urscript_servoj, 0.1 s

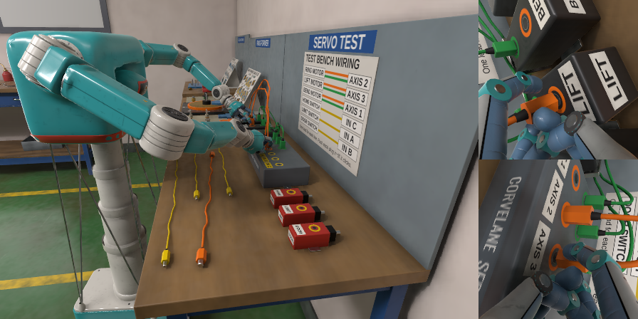R joints 58 34 -75 86 24 -20 98, 572 -5 904, 58 67 -46, 78 -28 56, 0, tips 0 26 79, 16 0 126, 0 19 127, 15 0 93. L joints 60 76 -90 98 83 -5 50, 544 331 901, 63 -46 -63, -78 -34 -52, 0, tips 0 -26 79, 29 0 123, 0 -30 125, 15 0 92. Torso joints 488. Base. Camera 426 -950 1256, 5 92 -39, 100 -5 0
servoj([1.0170, 0.5929, -1.3065, 1.5038, 0.4200, -0.3450, 1.7138]) # right
rq_move(255) # right
set_thumb([0.000, 0.026, 0.079]) # right
set_index([0.016, 0.000, 0.126]) # right
set_middle([0.000, 0.019, 0.127]) # right
set_ring([0.015, 0.000, 0.093]) # right
servoj([1.0531, 1.3252, -1.5694, 1.7128, 1.4427, -0.0852, 0.8681]) # left
rq_move(255) # left
set_thumb([0.000, -0.026, 0.079]) # left
set_index([0.029, 0.000, 0.123]) # left
set_middle([0.000, -0.030, 0.125]) # left
set_ring([0.015, 0.000, 0.092]) # left
set_torso([0.488])
set_base([0.000, 0.000, 0.0000])

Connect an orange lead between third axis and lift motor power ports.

servoj([1.0195, 0.5911, -1.3124, 1.4983, 0.4252, -0.3448, 1.7133]) # right
set_thumb([0.000, 0.023, 0.084]) # right
set_index([0.012, 0.000, 0.123]) # right
set_middle([0.000, 0.013, 0.124]) # right
set_ring([0.018, 0.000, 0.084]) # right
servoj([1.0545, 1.3243, -1.5705, 1.7117, 1.4458, -0.0852, 0.8660]) # left
set_thumb([0.000, -0.023, 0.085]) # left
set_middle([0.000, -0.030, 0.124]) # left
set_ring([0.018, 0.000, 0.084]) # left
set_base([0.000, 0.000, -0.0001])
